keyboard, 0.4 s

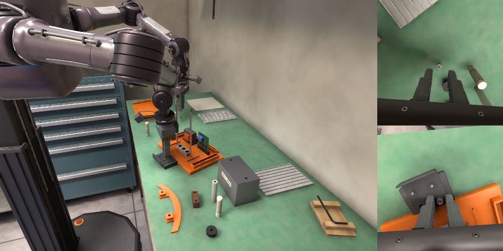R -82 475 708, -1 100 0, -31 0 95, 17. L -37 442 1042, 0 100 0, -35 0 -94, 24. Base. Camera 1329, 0 46 89, 100 0 0

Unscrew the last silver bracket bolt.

R> w1 e2 x17
